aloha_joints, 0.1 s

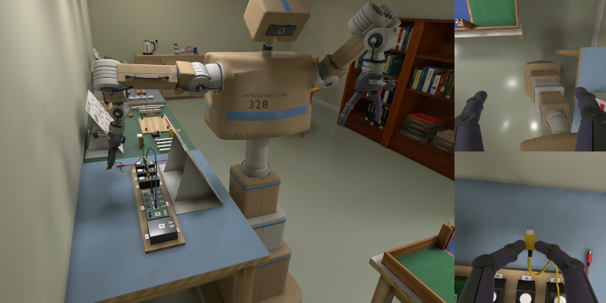R joints -24 97 -126 110 65 -19 -108, -151 -615 105, 0 -28 -96, -100 -5 1, 12, tips 0 -15 146, 0 14 147. L joints 138 10 -112 85 -84 47 -112, 380 152 417, 0 0 -100, 0 -100 0, 126, tips 0 75 146, 0 -74 147. Torso joints 591. Base. Camera 1051 -572 705, -84 34 -43, 36 93 4
[2.408, 0.177, -1.952, 1.486, -1.470, 0.828, -1.953, 1.00, 0.000, 0.075, 0.146, 0.000, -0.074, 0.147, -0.424, 1.691, -2.193, 1.922, 1.129, -0.339, -1.892, 0.10, 0.000, -0.015, 0.146, 0.000, 0.014, 0.147, 0.591, 0.000, 0.000, 0.000]

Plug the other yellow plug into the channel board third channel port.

[2.408, 0.178, -1.951, 1.488, -1.469, 0.826, -1.952, 1.00, 0.000, 0.075, 0.146, 0.000, -0.074, 0.147, -0.412, 1.787, -2.105, 1.940, 1.003, -0.190, -1.962, 0.00, 0.000, -0.003, 0.141, 0.000, -0.005, 0.138, 0.592, 0.000, 0.000, 0.000]
